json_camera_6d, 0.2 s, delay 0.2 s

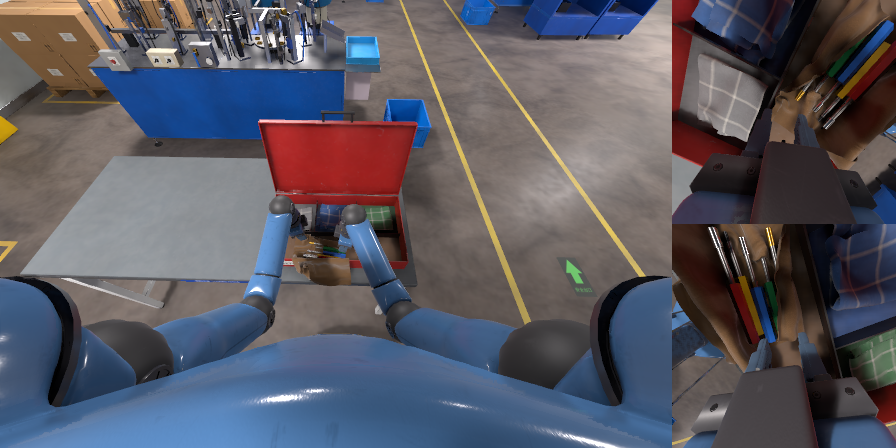R 31 78 882, -10 46 88, 21 -86 47, 41. L -138 36 907, 14 40 91, 25 87 -42, 34. Base. Head 0 58. Camera 1671, 0 -53 -85
{"right": {"position": [0.031, 0.078, 0.882], "rotation": [-0.972, -0.236, 0.011, 0.214, -0.858, 0.468], "gripper": 0.041}, "left": {"position": [-0.138, 0.036, 0.907], "rotation": [0.958, -0.287, -0.022, 0.252, 0.871, -0.421], "gripper": 0.034}, "base": [0.000, 0.000, 0.000], "head": [-0.001, 1.013]}

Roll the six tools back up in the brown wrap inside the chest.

{"right": {"position": [0.032, 0.080, 0.887], "rotation": [-0.975, -0.220, 0.024, 0.206, -0.863, 0.460], "gripper": 0.031}, "left": {"position": [-0.145, 0.037, 0.914], "rotation": [0.853, -0.510, 0.109, 0.505, 0.756, -0.416], "gripper": 0.034}, "base": [0.000, 0.000, 0.000], "head": [0.000, 1.013]}
